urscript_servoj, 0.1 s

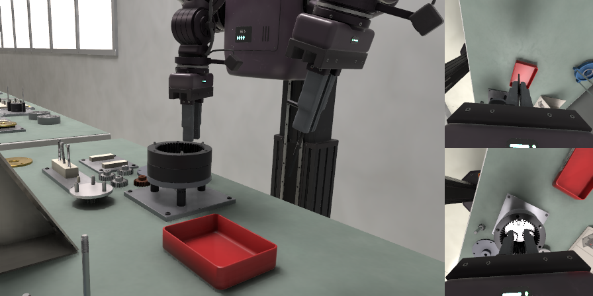R joints 109 -5 -109 93 -67 18 69, 392 98 143, 0 0 -100, 87 49 0, 21. L joints 142 70 -143 91 -80 29 24, 460 428 222, 4 -26 -97, 99 14 0, 5. Torso joints 780. Base. Camera 855 725 293, -64 -74 -22, -76 65 4
servoj([1.9055, -0.0927, -1.9105, 1.6262, -1.1754, 0.3072, 1.2118]) # right
rq_move(206) # right
servoj([2.4710, 1.2277, -2.4936, 1.5835, -1.4043, 0.5056, 0.4176]) # left
rq_move(244) # left
set_torso([0.780])
set_base([0.000, 0.000, 0.0000])

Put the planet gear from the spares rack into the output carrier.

servoj([1.9083, -0.0911, -1.9128, 1.6258, -1.1741, 0.3109, 1.1967]) # right
rq_move(255) # left
set_base([0.000, 0.000, 0.0002])
